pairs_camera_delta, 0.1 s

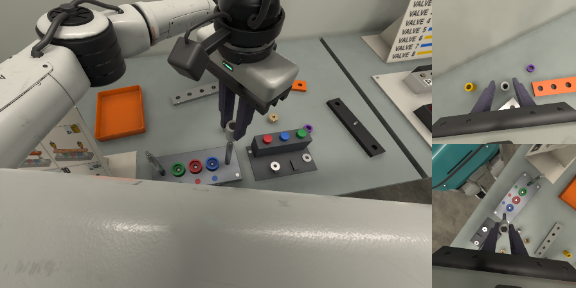R 34 -34 349, 1 48 88, -64 -67 37, 27. L 30 -322 657, 8 -3 100, 99 15 -8, 50. Base. Head 5 62. Camera 504, 0 -47 -88

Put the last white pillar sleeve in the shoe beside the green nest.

R: position x=+0 y=+5 z=+10 rotation rx=+0.5 ry=+0.0 rz=+0.0 grip=-10 | L: position x=+0 y=+7 z=+10
